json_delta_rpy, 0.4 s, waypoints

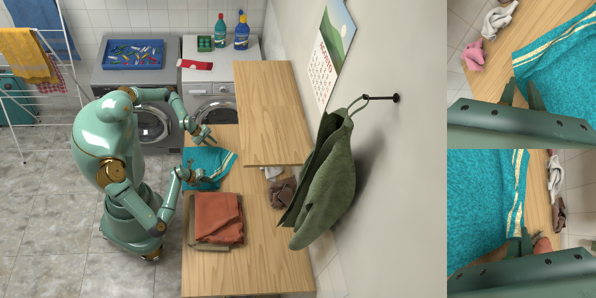R 518 -113 907, 78 13 -61, 62 2 79, 3. L 540 121 928, 69 -16 -70, -68 -46 -57, 25. Base. Camera 482 -1067 2450, 6 60 -80, 100 -6 3

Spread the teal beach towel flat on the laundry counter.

{"right": {"position": {"x": 0.0, "y": 0.0, "z": 0.1}, "rotation": {"roll": 0.0, "pitch": -0.1, "yaw": 0.0}, "grip": 0.00}, "left": {"position": {"x": 24.3, "y": -8.7, "z": 2.9}, "rotation": {"roll": -6.5, "pitch": 6.1, "yaw": 13.1}}, "base": {"forward": 0.1, "left": -0.2, "turn_left": 0.0}}
